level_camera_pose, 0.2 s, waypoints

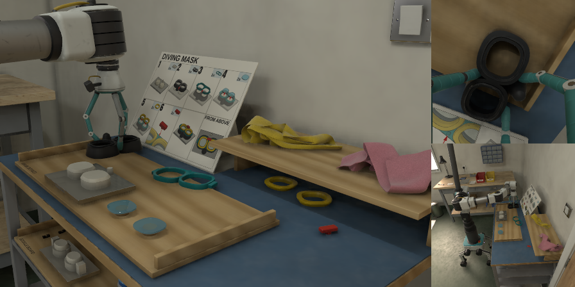R -286 347 1190, 1 100 0, -59 0 81, 69, tips 0 -46 199, 28 18 198, -35 26 199. Base. Camera 380, 0 28 96, 100 -1 0
R428587548501600500441500581069t500500500i500500500m500500500 B500500500

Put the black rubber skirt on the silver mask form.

R428587548501600500441500581053t500516498i494493498m512485498
